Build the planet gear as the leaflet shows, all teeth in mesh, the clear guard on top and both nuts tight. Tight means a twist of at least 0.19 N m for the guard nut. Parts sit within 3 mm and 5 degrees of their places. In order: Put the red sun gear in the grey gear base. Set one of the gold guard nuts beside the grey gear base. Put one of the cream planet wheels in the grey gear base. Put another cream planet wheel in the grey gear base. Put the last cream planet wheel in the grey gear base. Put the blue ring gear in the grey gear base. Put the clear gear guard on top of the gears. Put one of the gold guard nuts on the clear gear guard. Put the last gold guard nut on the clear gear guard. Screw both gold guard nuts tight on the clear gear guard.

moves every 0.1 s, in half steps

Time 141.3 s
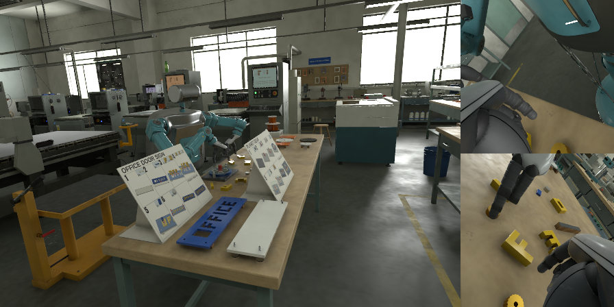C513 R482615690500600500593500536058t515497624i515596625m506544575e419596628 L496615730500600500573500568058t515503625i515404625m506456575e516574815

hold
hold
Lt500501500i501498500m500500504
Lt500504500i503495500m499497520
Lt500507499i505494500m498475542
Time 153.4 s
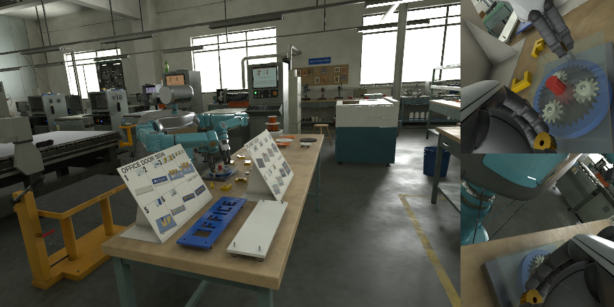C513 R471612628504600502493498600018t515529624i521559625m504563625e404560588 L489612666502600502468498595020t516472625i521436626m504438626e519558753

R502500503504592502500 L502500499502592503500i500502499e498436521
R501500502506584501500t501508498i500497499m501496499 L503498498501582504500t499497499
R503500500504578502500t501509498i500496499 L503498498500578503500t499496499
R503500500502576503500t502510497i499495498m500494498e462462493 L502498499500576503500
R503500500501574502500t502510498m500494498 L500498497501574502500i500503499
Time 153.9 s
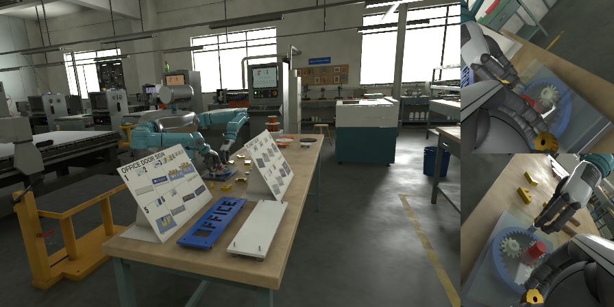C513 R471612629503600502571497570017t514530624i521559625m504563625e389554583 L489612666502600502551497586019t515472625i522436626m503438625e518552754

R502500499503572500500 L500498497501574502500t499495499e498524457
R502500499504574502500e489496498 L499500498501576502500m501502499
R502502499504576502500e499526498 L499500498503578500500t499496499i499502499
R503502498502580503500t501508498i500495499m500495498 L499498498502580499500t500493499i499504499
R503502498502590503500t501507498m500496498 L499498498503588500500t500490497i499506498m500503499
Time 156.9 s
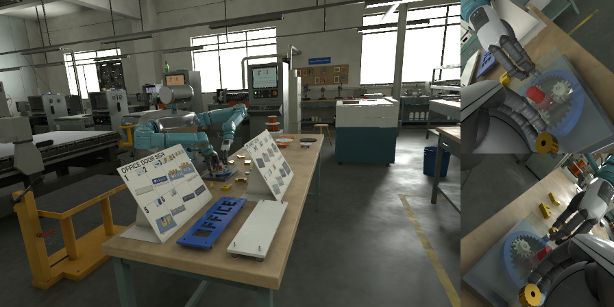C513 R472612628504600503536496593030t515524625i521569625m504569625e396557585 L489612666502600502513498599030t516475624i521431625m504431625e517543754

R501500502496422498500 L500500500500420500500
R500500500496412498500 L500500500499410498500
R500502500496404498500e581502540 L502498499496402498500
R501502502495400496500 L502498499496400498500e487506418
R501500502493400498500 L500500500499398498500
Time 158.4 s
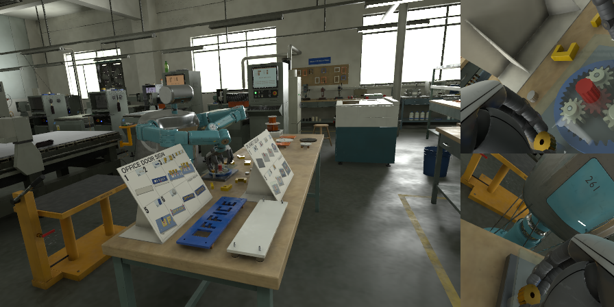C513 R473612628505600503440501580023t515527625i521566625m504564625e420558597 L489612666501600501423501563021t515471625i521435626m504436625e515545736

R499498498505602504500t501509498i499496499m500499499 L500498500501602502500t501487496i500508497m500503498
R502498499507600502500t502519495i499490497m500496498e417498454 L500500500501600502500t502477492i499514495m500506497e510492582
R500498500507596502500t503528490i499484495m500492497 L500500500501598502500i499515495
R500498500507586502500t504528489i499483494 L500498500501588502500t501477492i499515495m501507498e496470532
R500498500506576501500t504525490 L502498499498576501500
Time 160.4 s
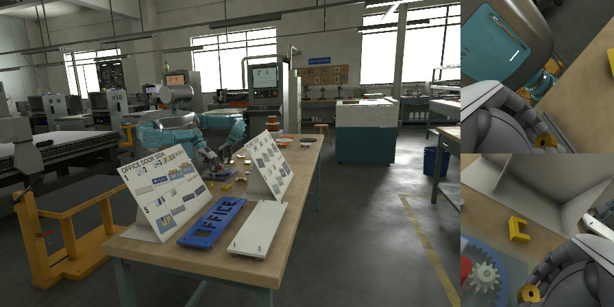C513 R472612628505600505569500428018t515530624i521564625m504562624e404556588 L489612667501600500584499446017t517470624i521437625m504437624e509558719

Ri499491497m500498499 L495498496502510499500
R498500497498502501500t503513497i499492498m500498500
Lt496485495
Rt502512497 Lt496486495i500509497
R499500498500498500500t501506499i500496499m500499500 L494498499500498500500t498493498i500504499m500501500
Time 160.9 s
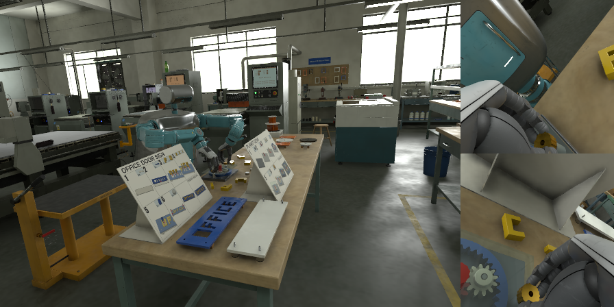C513 R472612628504600504566500425018t515531625i521564625m504561625e406556589 L489612667502600501582499442017t517469624i521437625m504437624e508558718

R499500498500494500500t499500500i500500499m500500499e496492498 L494498499500494500500t501500500i499500500m500499500
R499500498500470500500t500499500i500501500m500501500e472490488 L496500498500468500500t501501500i499499500e513496521
R499500498497432500500t500499500i500502500m500503500 L496500498499432498500t500501500i500498500m500498500
R502500499496408498500t500498499i500502500m500503500 L497500500499406498500t499501500i500498500m500497500
R502500499496400495500t500497500i500503500m500504500e417494479 L498500501498400501500t500502500i500497500m500496500e535498586
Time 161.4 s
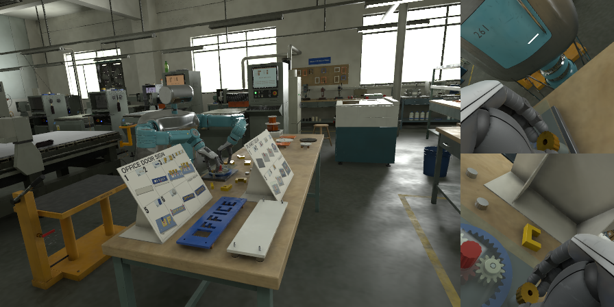C513 R472612627503600504591499458023t515528625i521567625m504564625e395555585 L488612666503600500598497481024t516474625i521435625m504435624e513558727

R502500499496402495500t500496500i500503500m500504500 L501498502498402501500i500497500m500498500
R501498502496408495500t500497500e458464493 L500498500498408501500t501500499m500499500
R501500502498414497500i500500499e487446502 L502500499498416501500
R502498499498424497500i500499500m500502501 L503500500498424501500
R503498498499430496500 L500500500498430501500e506474552
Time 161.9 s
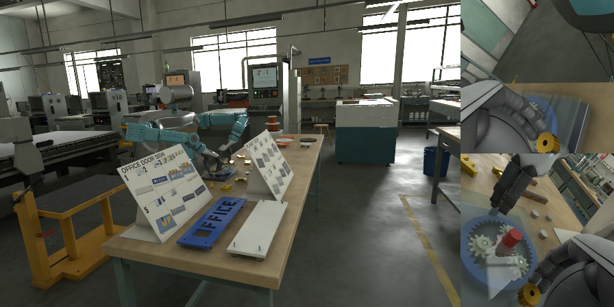C513 R472612627503600503593496537030t515524624i521569625m504568625e387547583 L489612666502600501581498558028t517475624i521432625m504433624e518554747

R503500498499432496500 L500500500498432501500
R503500500498432497500 L500500500498432501500e497448530
R500500503498430497500 L500500500500430500500
R500500503498430497500 L500500503500430500500e493452510
R501500502498430497500 L498500501498432501500t499501500m500499500e498488507
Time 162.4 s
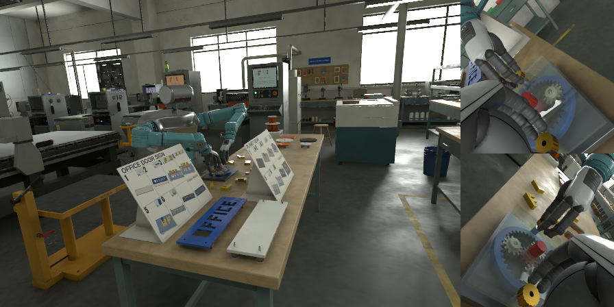C513 R472612627504600504553494585030t515524624i521569625m504569626e393555584 L489612666502600502531498595028t517475624i521432625m504433624e517542754

R501500502495432496500 L500500500497432500500
R501500502495428496500e559508519 L500500500499428498500t499501501i500499500m500499501
R500502500495418496500 L500498500499416498500t499500501m500499501
R500500500495408496500 L502500499497406500500
R498500501495402496500e581500543 L502500499497400500500t499500500
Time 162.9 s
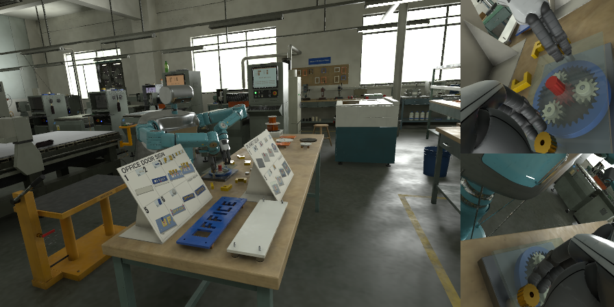C513 R473612628505600504483497599030t515524624i521569625m504569626e409558590 L489612666501600501460499592030t516476625i521431625m504431625e517545748

R500500503495400496500 L500500497497398500500
R500500500492400496500e575490552 L499498498499398498500e475506402
R500502500493412498500 L498500501499410498500
R500500500494448499500 L498500501499448498500
R500502500497482500500
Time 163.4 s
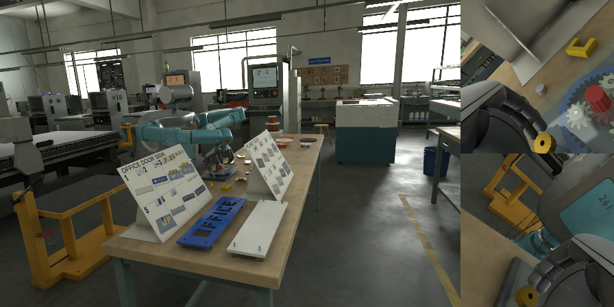C513 R472612628505600505419501559030t515524624i521569625m504569626e425557601 L489612666501600500407501538030t515476625i521431625m504431625e513547728

hold
hold
R500500500500504500500t500504500i500496500m500496500 L500500500500504500500t500495500i500503500m500504500
R500500500500512500500t500505500i500495500m500494500 L501500502500512500500t500494500i500505500m500505500
R500502500501546502500t500505500i500495500m500494500e473500477 L501500502500546500500m500505500e513488542
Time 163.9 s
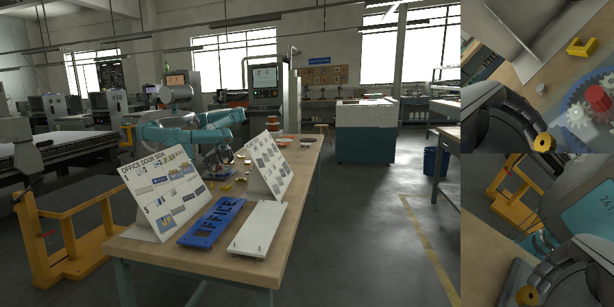C513 R473612628505600505421501561024t515527624i521566625m504566626e424557601 L489612666501600500409501540023t515472625i521433625m504434625e513547729

R502500499504580502500t500503499i500498499m500499499 L500500500503580500500t500499500i500501500m500501500
R500498497505598504500t501512497i500494498m500498498 L500500500503598500500t501489497i500506498m500503499
R500500497506602505500t503519494i499489496m500496498e423502452 L500500500500602500500t502479493i499512496m500506497e518494593
R499500498506600505500t504523492i499485495m500494498 L503500500500600500500t502476491i499513495m500507497
R499498498506598505500i499485495 L503498500500598500500t500479493i499511497
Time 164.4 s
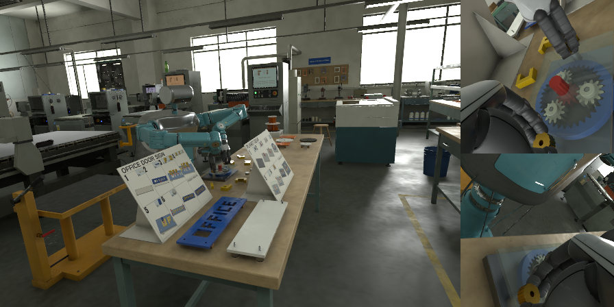C513 R473612627505600503491497600017t514531624i521564625m504562624e408558590 L489612666502600501468500595016t517469624i521437624m504437625e517544750

R499498498507588502500t504522492i499483494m501494498e424490471 L502498499500586500500e498472531
R499498498506576501500t505521493i499484495 L503498498500574500500m501506498
R500498500504568502500t504520493m500495498 L503498498500568500500t499482494i500510497
R500498500505568504500t504518494i500485495m500495498 L504498495500568500500t498484494i500509497m501505498
R500498500505568504500t504517495i500487496m500496499e460466492 L504498495500568500500t498486496i500507498m500504499e510556493
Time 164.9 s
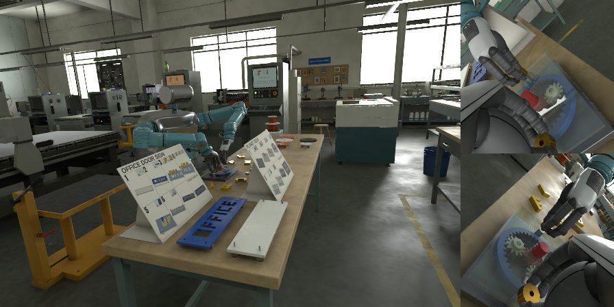C513 R473612627504600504558495581017t514531624i521564625m504561624e392554584 L489612666502600501537499593017t517469624i521438625m504438625e517541754

R500500497504566502500t504515495i500488496m500497499e472446498 L501496494498568501500t498487496
R500500497504566502500t504514496 L502496496498568501500i499505498m500503499e505558476
R499500498504564502500t503513496i499490497m500498499e488460504 L501498494500566500500t497487496
R498500501504562502500t502512497i499489497e486496498 L501498494500564500500t497488497i500504499m500502499
R498500501505568504500e491534494 L501496494500570500500t497488496i500505499
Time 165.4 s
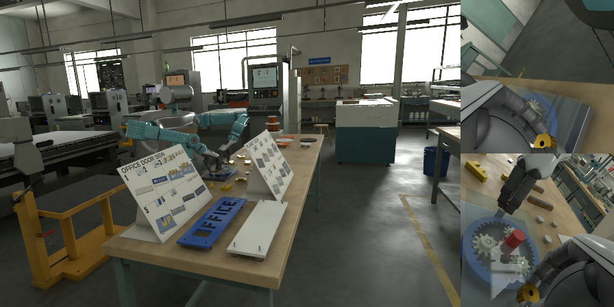C513 R472612627504600504591495540017t515531624i522564625m504561624e387545584 L489612667502600500580498560017t517470624i521438624m504438625e518554748

R498500501505578504500e500556493 L499498496502578499500t497487496
R499500498505588504500t504512497i499490497 L498498494502586499500
R499500498505596504500t504511497m501499500 L498498494501594502500
R499500498504600505500t503510497 L496498495501600502500e466498409
R500500500504602505500i499491497 L494498495502602499500e460484411
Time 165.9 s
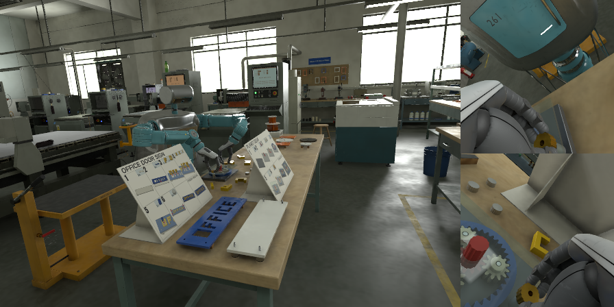C513 R472612627504600506590499457018t514530624i522564625m504561624e395553585 L489612667501600499598499479017t517469624i521437625m504437625e513558728

R500498500502588503500 L494498495502588499500t496488496e463486426
R499498498501550502500t503511497 L494498495500550500500
Rt504513496m500499499 L492498496500516500500
Ri499491497
hold
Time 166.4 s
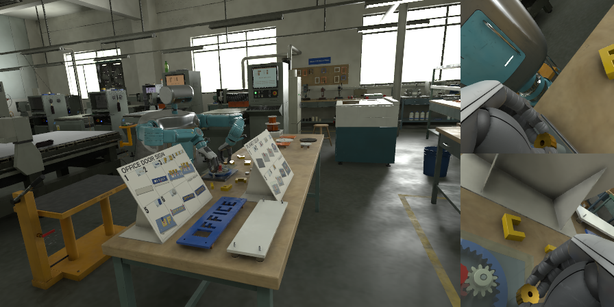C513 R472612627505600505566501425018t514530624i522563625m504561624e405554588 L489612667502600499582498443017t517470624i521437625m504437625e509556719

Rt503514496m500498499 L500500500t496486496i499506498m501503499
hold
Lt497487496m500504499
Rm500499500
L500500500
hold
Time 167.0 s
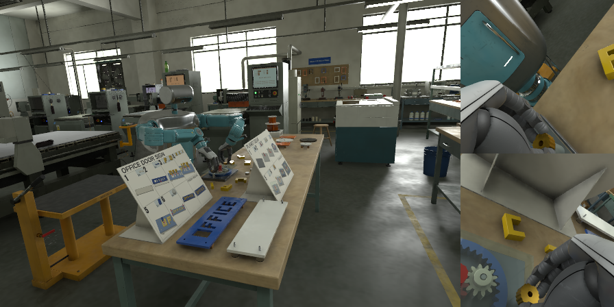C513 R472612627505600505566501425018t515530624i521563625m504561624e405554588 L490612667502600499582498443017t514469624i521438625m504436625e509556719

hold
hold
R500500500500498500500t503511498i499492498 L496500498500496500500t500490497i500505498
R500500500500488500500t501504499i500497499 L494498495500488500500t500496499i500502499m500502499
R500500500499454498500t500499500i500501500m500501500 L492500496497454500500t500501500i500499500m500499500
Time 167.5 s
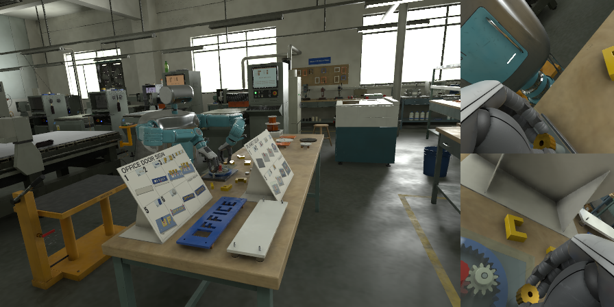C513 R472612627504600505572501430019t515529624i521564625m504561624e404554588 L489612667502600499586498449019t515470624i521437625m504436625e509556719

R500500500496420495500i500501500m500502500e427496474 L493500498497420500500i500499500m500498500e530500562
R500500500495402494500t500499500i500502500m500503500 L496500498498402501500t499501500i500499500m500497500
R500498500495400494500t500498500i500502500m500503500 L499500498498400501500t500501500i500498500m500497500e531496586
R500500500496408495500t500496500i500503500m500503500e446484490 L500500500497408502500t500502499i500496500m500496500
R500500500498416497500 L501500502497418502500i500498500
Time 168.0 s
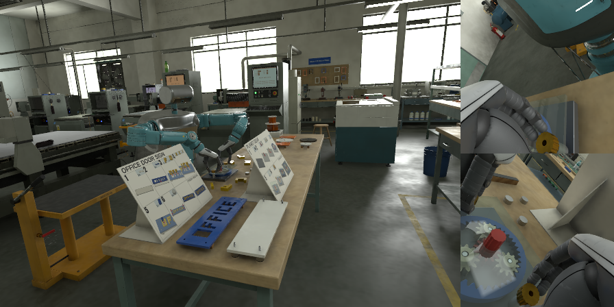C513 R472612627504600504600496499025t515526624i521567625m504564624e387552583 L488612666503600499597497524026t513474624i521434625m504432625e517556739

R500500500498422497500t500499500i500501500m500503501 L500500500497424502500t501501499e512482563
R502498499496428495500m500503501 L500500500498428501500t501501500
R502500499496430495500m500503501e511500502 L500498500498430501500i500499501
R503500500496430495500i500501500 L500498500497430502500e499458536
R501500502496430495500 L503498500498432501500i500499500e494442526
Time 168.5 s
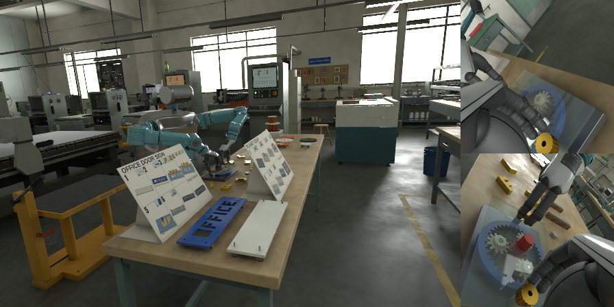C513 R473612627505600504574494567029t515525624i521569625m504569625e388551583 L489612666503600499556499583029t514476624i521432626m504431625e518548752

R500500503498432497500t500499500 L501500502498432501500
R500500503498432497500 L498500501500432503500t501500501i500499500e495472511
R500500503496432495500 L498500501500434503500
R501502502495432496500 L503500500498432501500
R500502500495426496500e563506521 L502498499497424500500
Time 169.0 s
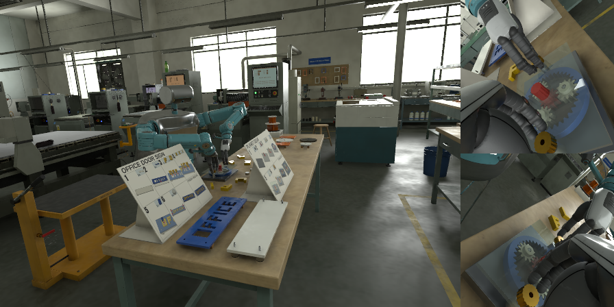C513 R473612627506600505520494598030t515524624i521570625m504569625e398558585 L489612666502600500497500600030t515476625i521431625m504431625e517541754

R498500501495414496500 L502498499497410500500
R501498502494404495500 L502498499497402500500
R501500502494400495500e585498545 L500500500496398501500e489510421
R500502500492398496500 L499500498498398501500
R500502500492398496500 L499500498498398501500
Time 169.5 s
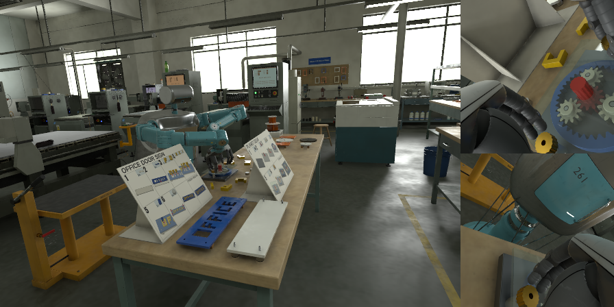C513 R473612628506600506444499583030t515524624i521570625m504569625e418559596 L489612666501600499426502567030t515476625i521431625m504431625e516544738

R500500500495422496500e550488538 L498500501500420500500e475508422
R500500500496462498500 L498502501502460499500
L500500500
R500502500497498500500
L500500500500500500500
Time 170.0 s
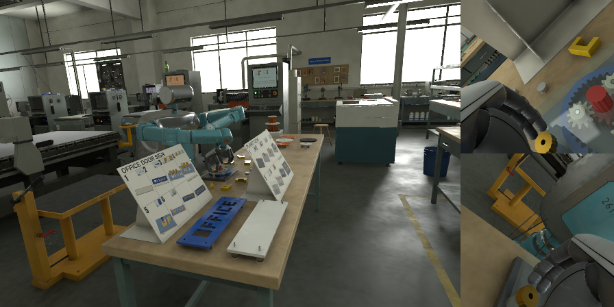C513 R473612628506600506418502558030t515524624i521570625m504569625e425557601 L489612666502600499407502537030t515476625i521431625m504431625e513545728

L500500500
hold
R500500500500502500500t500505500i500495500m500495500 L500500500500502500500t500494500i500505500m500505500
R500500497500506500500 L500500500500504500500
R500500497501528502500t500505500i500495500m500495500 L500500500502528499500t500494500i500505500m500505500
R502500499504564502500t501500500i500499500m499500500 L500502500502566499500t500497499i500502500m500500499
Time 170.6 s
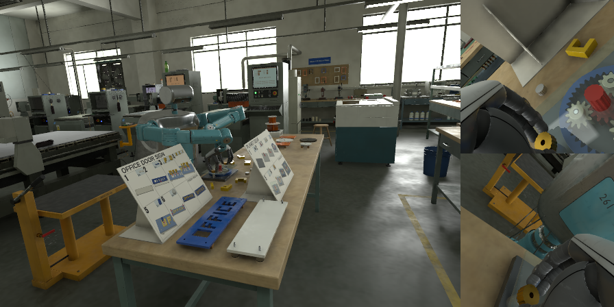C513 R473612628506600505424501565022t515528624i521565626m504564625e423557600 L489612666502600499410502544021t515471625i521435626m504435625e513545730

R502500499505590504500t501511497i499492498m500497499e441508456 L500502500503592500500t501490497i499506498m501502499e525490588
R502500499506600505500t502522493i499486495m500494497 L501500502503600500500t501483494i499510496m501504498
R502500499506600505500t503526490i499482493m501492496e420500455 L501500502502600499500t500483494e513492589
R502498499508598504500t502522492i499484494m500493497 L503500500500600500500t500483494i500510496
R502498499508592504500t502521493 L502500499501592502500t500481493i500512496m500505498e499470546
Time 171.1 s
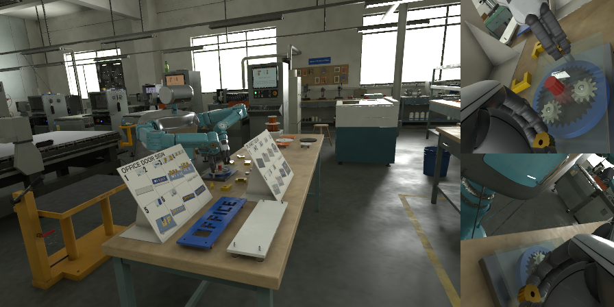C513 R473612627506600504500496600017t515531623i522564625m504562624e405559588 L488612666502600501477500597017t517468624i521437625m504436624e517543751

R502498499507578502500t502520493i499485495 L502498499500578500500t500480493i500513496m500506498
R503498498504566502500t502519494m501495499e448484483 L502498499500568500500t500478492i499514496m500507498
R503498498504564502500t502516495i499488496m501496499 L503498498500564500500i499513496
R503500498505566504500t502515495 L504498495500564500500t500479493i499512496m500506498e510548500
R503500498505566504500t502513496i498489497m500497499e465464496 L501498494501566502500t500481493i499511496m500505498e516584498
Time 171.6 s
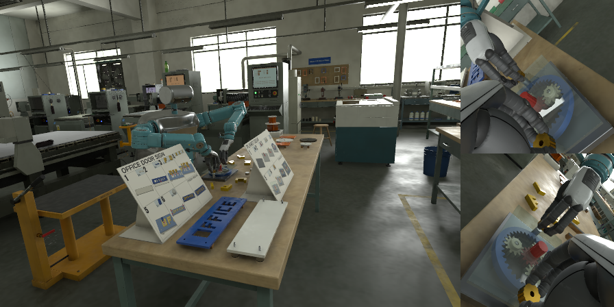C513 R472612627505600504561493579017t515531624i522564625m504562624e391555583 L488612667503600500540499592016t516469624i521438625m504437624e517542754

R503500498504566502500i498490497 L502498496500568503500t499483494i499508497m500504498
R502500496504566502500t501513496e485450503 L501498494498568501500t499485495i499507498m500503499
R500500497504564502500t501512497e490468503 L501498494500566500500t499486496i500506498
R500502497505564504500m501498500e492504499 L500498493500566500500m500502499
R500502497505572504500e496544495 L498498494502572499500t498487496
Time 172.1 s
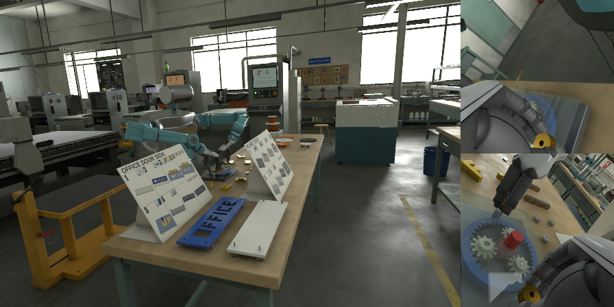C513 R472612627505600505595494531017t515531624i522564625m504561625e386547583 L489612667502600499585499552017t517469624i522438625m504437624e518555747

R502502496504580505500e509556496 L498498494502580499500
R501502494505590504500t501511497m500498499 L498498494503588500500
R501500494505596504500t501511497i499491497 L496498495503596500500t498485495
R501500494505600504500t501510497i499492497 L495498494503600500500i499507498m501503499e463494408
R499500496506602505500 L494498495502602499500t498484495e459484413
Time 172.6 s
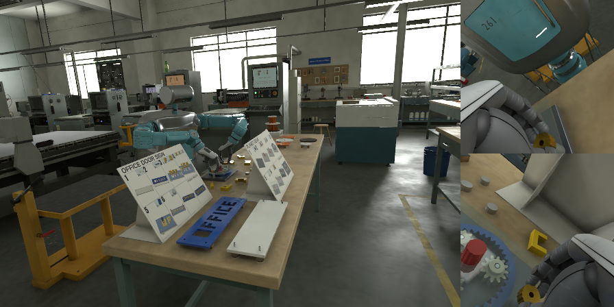C513 R472612627505600506588499452018t515530624i522563625m504561624e396556585 L489612667502600499597498474017t517469624i522438625m504437624e513558726

R499500496504578505500t501512497i499492498 L495498496502578499500i499508498e467488438
R499500498500536503500t501514496i499491497 L495498496503538500500t497484495m500504499
Rt501515496
hold
L499500498t498486495i499507497
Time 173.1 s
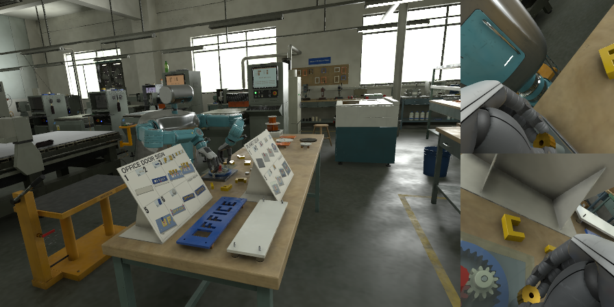C513 R472612627505600506566501425018t515530624i521563625m504561624e405556588 L489612667502600500582498443017t516469624i521438625m504437625e509556718

hold
hold
R499500496
hold
L500500500
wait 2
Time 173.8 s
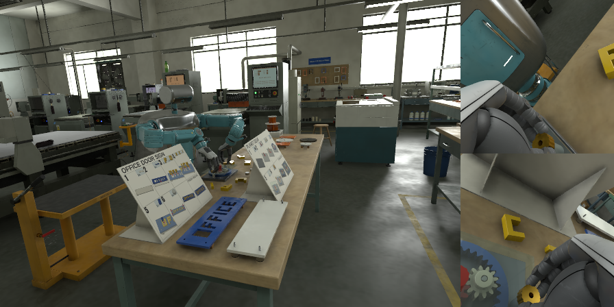C513 R472612627505600506566501425018t515530624i522563625m504561624e405556588 L489612667502600500582498442017t515468624i521437624m504436625e509556718

L499500498
Rt501509498i499494499 Lt499491498i500505499m500503499
R499500498500496500500t500502500i500499500m500499500 L496498498500496500500t500498500i500501500m500501500
R499500498500482500500t500499500i500501500m500501500 L493498498500482500500t500501500i500499500m500499500
R499500498499446498500t500499500i500501500m500502500 L493498498497446500500t500501500i500498500m500498500
R500500500495414496500t500499500i500502500m500503500 L496500498497414500500t499501499i500498500m500497500e534500570
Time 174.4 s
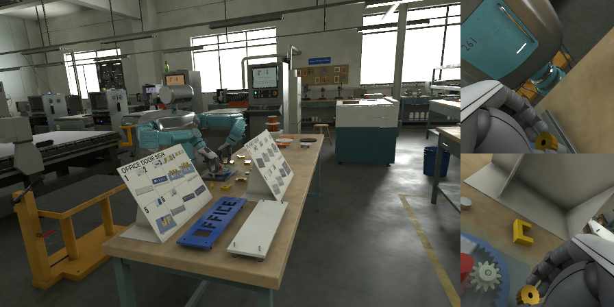C513 R472612627505600506583499444022t515527625i522565625m504563625e400556586 L488612666503600499594497466022t515472624i521435625m504435625e511557722

R498500501494400495500t500499500i500503500m500503500 L498500501498400501500t499501499i500498500m500497500
R500500500495400494500t500497500i500503500m500503500e429488485 L500500500498402501500e531494586
R500502500496406495500m500504500 L500500500497410502500i499500500
R501500502496414495500e476460498 L502500499497416502500e517484574
R501498502498422494500e495450504 L503498500498422501500t501499500i500501500
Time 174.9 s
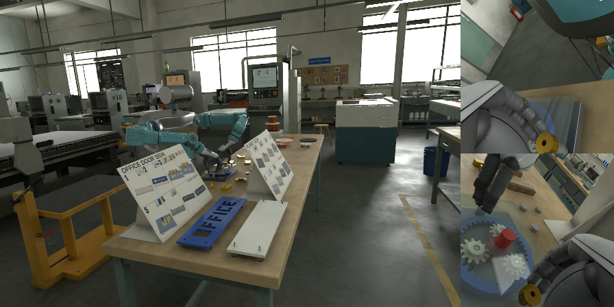C513 R472613627504600504597495525029t516524625i522568625m504568625e386551583 L488612666502600500588498548025t514473624i520434625m504432625e518555743

R503496498498430494500 L501498502498430501500
R503498498496434495500t499500499 L500500500498434501500t500501500i500499500m500499500
R503500500496434495500 L500502500498434501500i500498500e499460533
R503500500496432495500i500501500m500501501 L501500502498434501500t500501500
R501498502498432497500 L501500502498434501500
